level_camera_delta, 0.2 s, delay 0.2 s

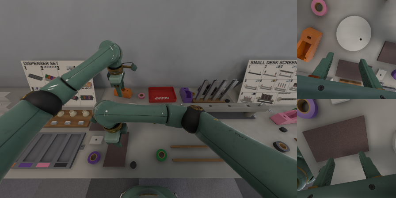R -133 473 186, 1 100 -1, 2 1 100, 54. L -151 374 411, 0 100 0, 0 0 -100, 57. Base. Head 0 47. Camera 548, 0 73 68, 100 0 0

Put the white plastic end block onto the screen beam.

R500500500 L500500500 B511588501
